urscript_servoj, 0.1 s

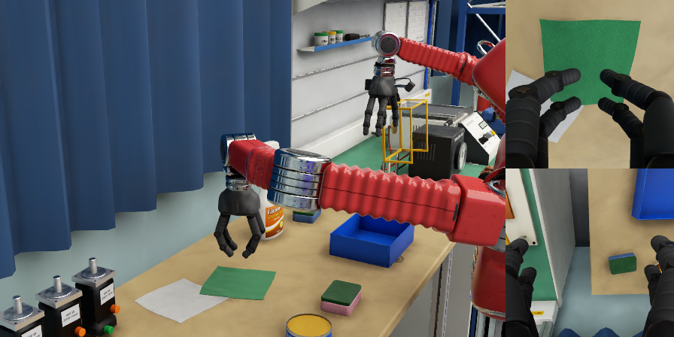R joints 132 59 -106 90 109 -106 -59, 495 -397 1127, 0 0 -100, 0 100 0, 126, tips 18 -74 147, 18 74 147, -18 74 147, -18 -74 147. L joints 106 30 -104 76 -79 84 -117, 615 186 938, 0 0 -100, -95 -32 0, 20, tips 18 18 146, 18 -18 147, -18 -18 147, -18 18 146. Torso joints 379. Camera -95 1300 1517, 50 -82 -28, -86 -52 0
servoj([2.3106, 1.0358, -1.8481, 1.5730, 1.8981, -1.8556, -1.0324]) # right
rq_move(0) # right
set_thumb([0.018, -0.074, 0.147]) # right
set_index([0.018, 0.074, 0.147]) # right
set_middle([-0.018, 0.074, 0.147]) # right
set_ring([-0.018, -0.074, 0.147]) # right
servoj([1.8586, 0.5216, -1.8143, 1.3296, -1.3717, 1.4723, -2.0350]) # left
rq_move(215) # left
set_thumb([0.018, 0.018, 0.146]) # left
set_index([0.018, -0.018, 0.147]) # left
set_middle([-0.018, -0.018, 0.147]) # left
set_ring([-0.018, 0.018, 0.146]) # left
set_torso([0.379])

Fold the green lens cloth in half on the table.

servoj([1.8159, 0.5197, -1.8247, 1.3290, -1.3985, 1.4326, -2.0325]) # left
rq_move(214) # left
set_thumb([0.018, 0.018, 0.147]) # left
set_ring([-0.018, 0.018, 0.147]) # left
